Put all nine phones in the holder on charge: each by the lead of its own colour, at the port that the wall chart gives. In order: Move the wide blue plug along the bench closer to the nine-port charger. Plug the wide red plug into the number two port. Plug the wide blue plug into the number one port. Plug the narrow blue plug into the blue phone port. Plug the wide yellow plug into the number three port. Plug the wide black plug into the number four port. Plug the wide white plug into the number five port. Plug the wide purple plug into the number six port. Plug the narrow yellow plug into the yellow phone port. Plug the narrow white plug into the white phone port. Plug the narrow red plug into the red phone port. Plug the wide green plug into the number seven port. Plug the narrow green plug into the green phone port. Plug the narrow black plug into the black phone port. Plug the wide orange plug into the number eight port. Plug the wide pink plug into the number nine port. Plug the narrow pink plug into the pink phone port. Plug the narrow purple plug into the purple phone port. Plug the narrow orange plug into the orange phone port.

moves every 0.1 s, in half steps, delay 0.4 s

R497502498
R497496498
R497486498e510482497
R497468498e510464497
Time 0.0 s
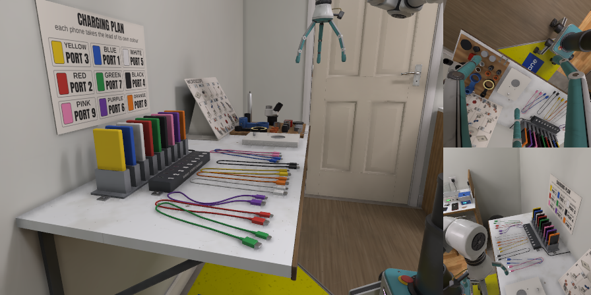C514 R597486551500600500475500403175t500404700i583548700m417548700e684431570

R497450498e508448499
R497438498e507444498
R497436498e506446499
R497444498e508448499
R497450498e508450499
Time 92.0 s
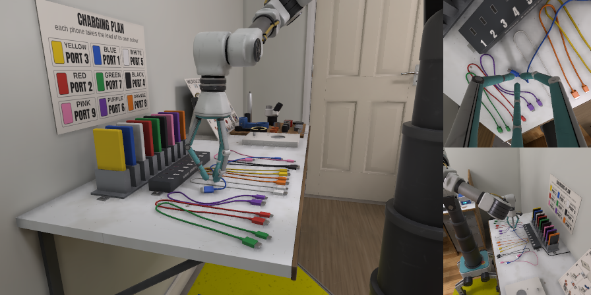C514 R493558413496600500599504510016t500487700i513508700m487508700e548449482

Rt500486500
Rt500491500
hold
hold
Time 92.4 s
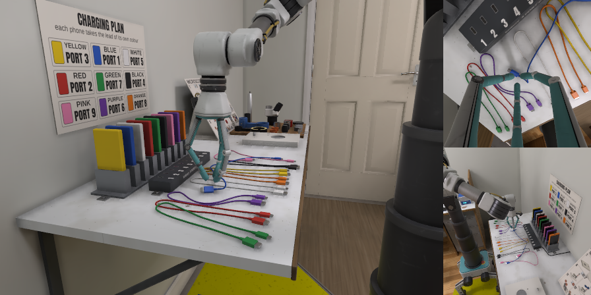C514 R493558413497600500599503510022t500476700i512507700m488507700e548449482

hold
hold
hold
R505520504500504497500
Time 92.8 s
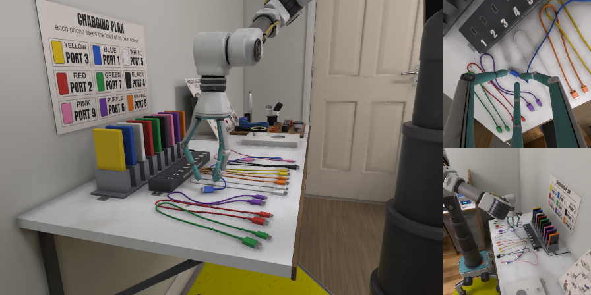C514 R493558413497600499599503510027t500467700i512507700m488507699e548449482

R508538503501506496500
R508542503
R503532502
R502520501
R502516501
R500512500
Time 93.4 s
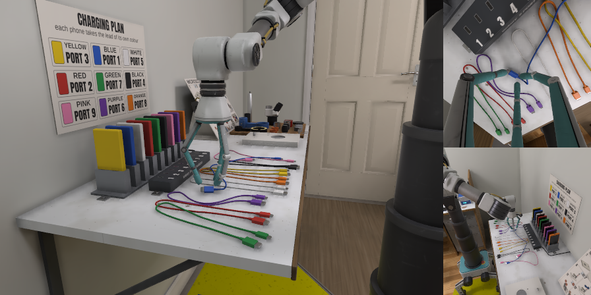C514 R494563414499600500600501507027t500467700i512507700m488507699e548451480

R500510500
hold
hold
Ri499500500
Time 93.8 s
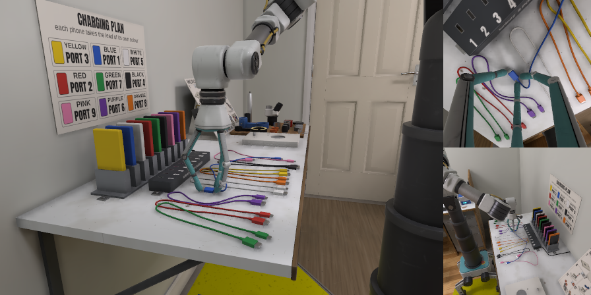C514 R494565414499600500600501507027t500467700i512507700m488507699e548453479

Ri499499499
Ri498499499
hold
R503492502500504500500
R503482502500510500500m501499500
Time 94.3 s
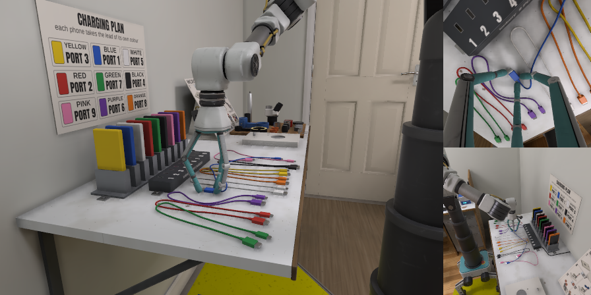C514 R494566414499600500600501507027t500467700i512507700m488507699e547453479

R504480501500520500500i499500500
R506486499500530500500i500500501
R507492498500536500500i501500501m499500500
R507496498500538500500i501500500
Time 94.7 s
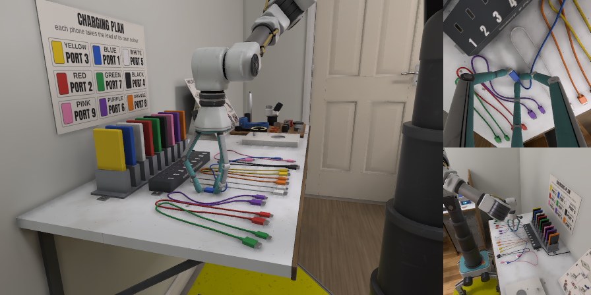C514 R494565414499600500600501506027t500467700i511506699m488507700e548453479

R507496498500540500500
R507498498500538500500
R506498499500526500500
hold
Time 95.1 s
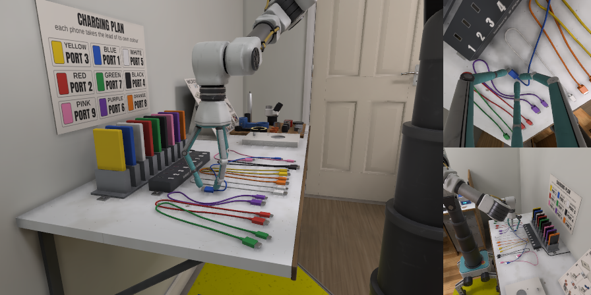C514 R494562414499600500599501486026t500467700i511506700m489506699e549454480

hold
hold
Rt500498500
hold
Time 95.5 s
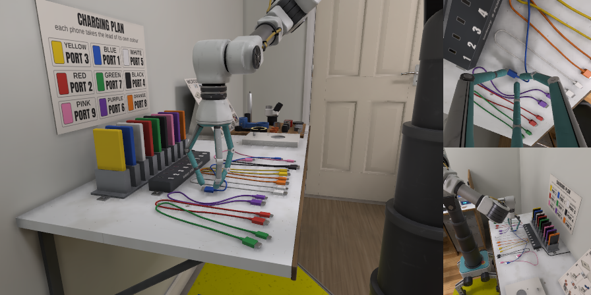C514 R495562413499600501595501469027t500467700i511506699m488506699e550455480

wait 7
R502508501
R500516503499496502500
R500520503
R500518503
R502514501
R502510501
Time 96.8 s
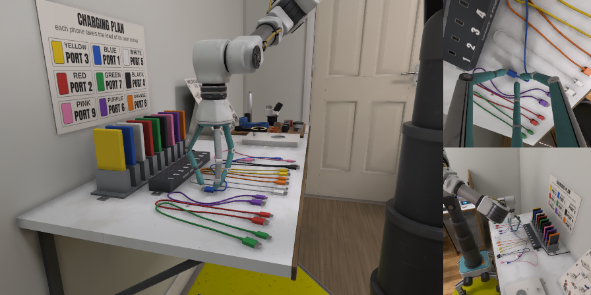C514 R495563413499600500595501470028t500465700i511506699m488506699e550456479

R500508500
R500508500t500499499
hold
R502506501
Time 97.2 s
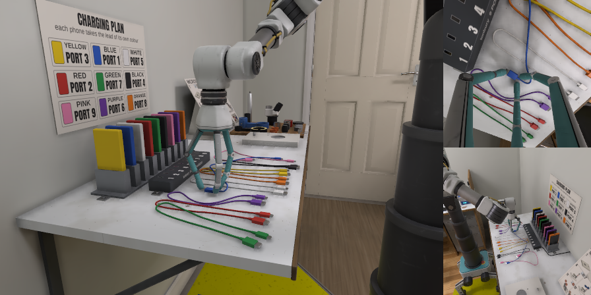C514 R495565413499600500596501471028t500465700i511506699m488506699e551457479

Rt500501500m500501500
Rt500502501i500501501
Rt500503502m500502501
Rm501502501
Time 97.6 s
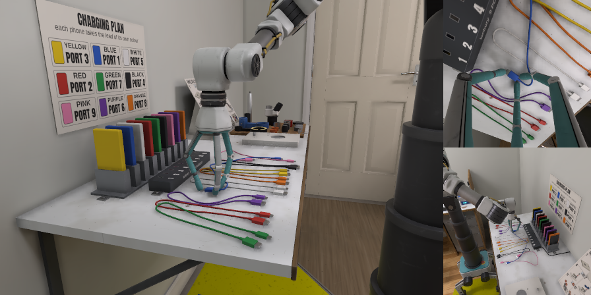C514 R494566413499600500596501471029t500463699i511506699m488506699e551457478

Rm500500501
Rt500502499
Rt500501498m500499500
Rt500500497i500499500m499498499
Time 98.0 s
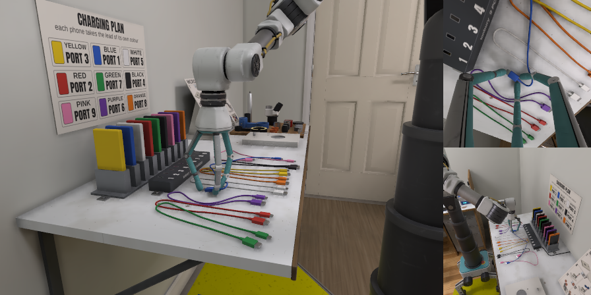C514 R494566413498600500596502471028t500465701i511507700m489507700e550457478

Rt500499497
Rt500498499i500499500
Rt500498501m500501500
Rt500500502i501499500
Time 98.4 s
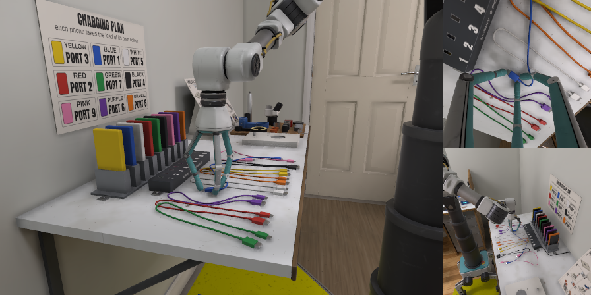C514 R494566413498600500596501471027t500465699i511507700m489506700e550457478

Ri495496500m506498500
Rt500502501i490494500
Rt500502501i491495501m508496500
Rt500503501i490494501m509496500
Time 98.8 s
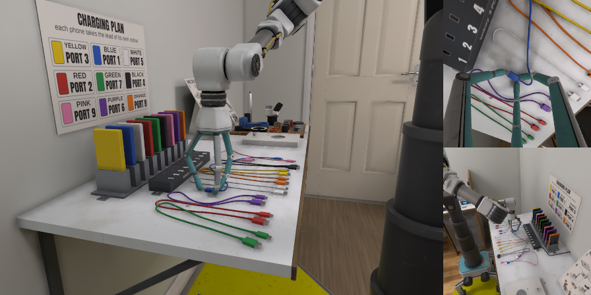C514 R494566413499600500596501471028t500463699i511506699m489506699e551457478

Rt500504500i489494499m511495499
Rt500505500i487493497m512495497
Rt500504499i486493494m513495495
Ri489495494m512496494
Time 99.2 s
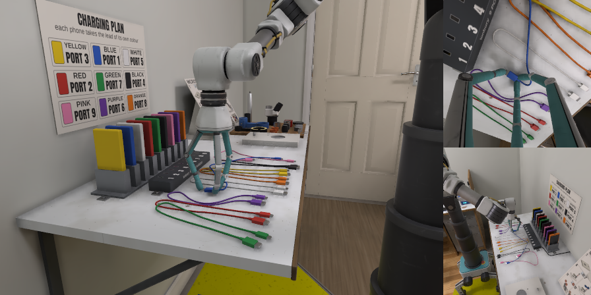C514 R495565413499600500596501471022t500464700i507504701m492504701e550457478

hold
hold
Rt500496500i497500498m501500498
Rt500494501i496500497
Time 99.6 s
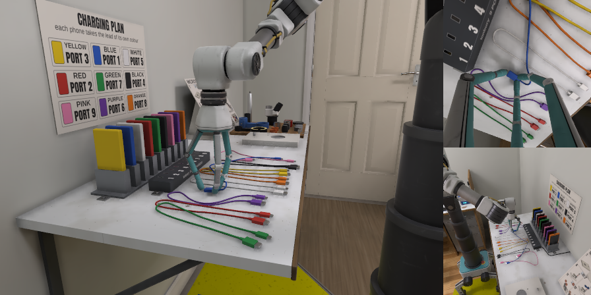C514 R495565413498600500596501471019t500467700i507503701m494503701e550457478

Rt500492501i494499496m503500497
Rt500495501i492499496m505500498
R502502501500500497500t500501500i491498497m507499499
R499500504497500488500t500505500i490497498m509499500
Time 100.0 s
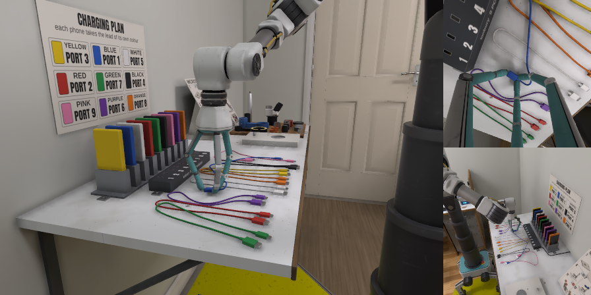C514 R494566413498600500596502471023t500463699i507504700m492504700e551457478

R496498505494500481500
R498498503495500484500t500508499i498499501m504499500
Rt500509498i497497500m505498498
Rt500510497i495496499m507497496
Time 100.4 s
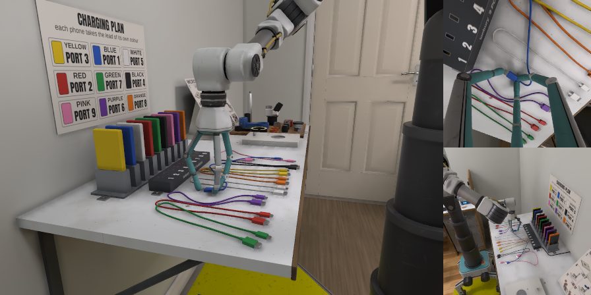C514 R494566413500600500596500471024t500460700i507504699m493504700e550457478

Rt500508498i493495497m508496495
R503504502t500504500i491494495m508495494
Rt500500501i495497497m501500496
Rt500497503i498498499m498502498
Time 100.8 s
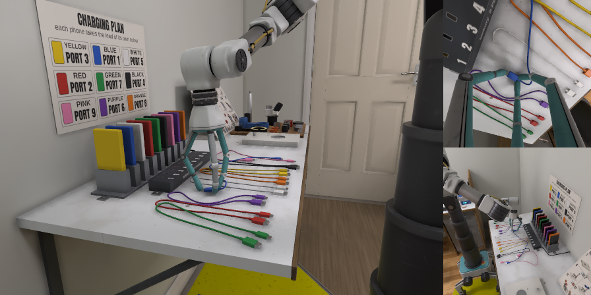C514 R494565413507600497595493471020t500468698i508504701m493504700e548455477

Rt500495503i501500500m495505500
Rt500492503i503501501m494507503
Rt500491501i504502502m497503503
Ri505503503m500499502
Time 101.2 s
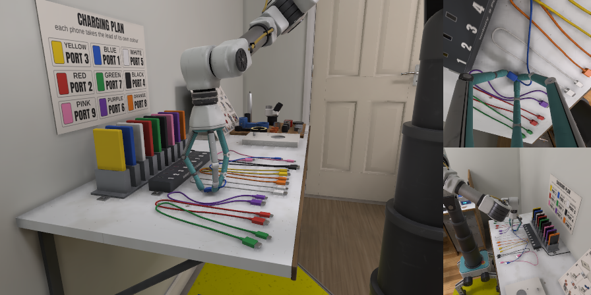C514 R494565413507600497595493471020t500467699i507504700m492504697e548455477

Rt500495498m502497500
Rt500498497i499500500m502497500
Rt500502497i497499499
Rt500505499i495497497
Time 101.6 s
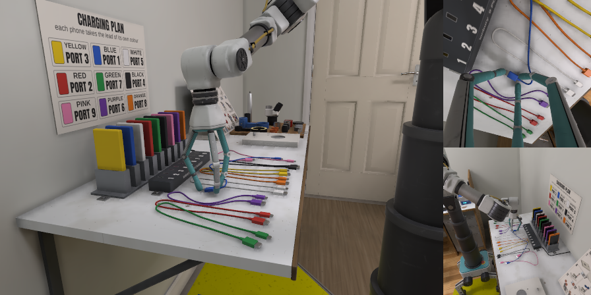C514 R494565413507600498595493471032t500462701i512506703m488508700e548455477

Rt500503501i494496496
Ri496497498
Rt500503503i499498500
Rt500504503i502498502
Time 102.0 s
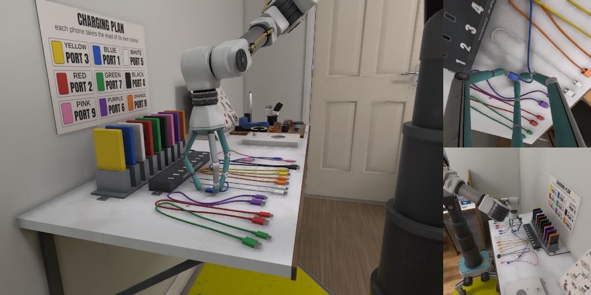C514 R494565413507600498595492471028t500463698i510506701m489506700e548455477

R503500502t500505503i504499503
R507496500502498501500t500504500i505499503
R513490500501498506500t500504497i504499501
R522488497504494515500t500499496i500500499
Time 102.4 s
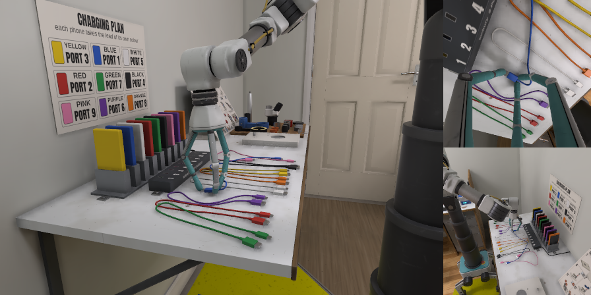C514 R494565413507600498595493471026t500464701i508505701m489506700e548455477

R528490496506494522500t500498497i498501498
R525496496504494518500t500497500i498502498
Ri499502498
hold
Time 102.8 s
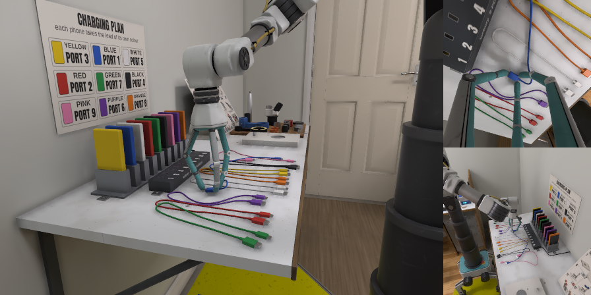C514 R495563413504600499596496472026t500468699i513504703m489506700e549455479

Rm499500500
Rt500500501
hold
Rt500493500
